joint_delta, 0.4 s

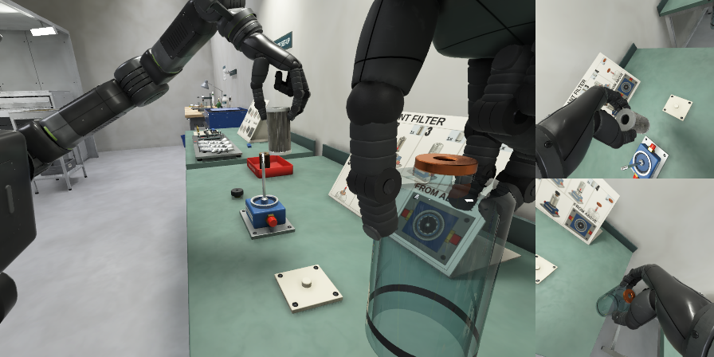R joints 131 60 -85 76 87 -89 15, 561 -419 1125, 0 0 -100, 100 1 0, 50, tips 15 13 124, 24 78 126, 7 78 125, -10 43 56, -22 42 51. L joints 128 7 -83 56 94 -79 23, 606 -40 1142, 1 0 -100, -87 50 -1, 36, tips 15 -19 124, 24 -70 125, 7 -69 125, -10 -43 56, -22 -42 51. Torso joints 181. Camera 440 -517 1183, 27 91 -32, 96 -29 -3

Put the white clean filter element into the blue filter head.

R499501500501500501500485t503531493i498485497m500485495r500500500l501499500 L503586496567504487502485t503473493i498513497m499514495r500500500l501501500 T501
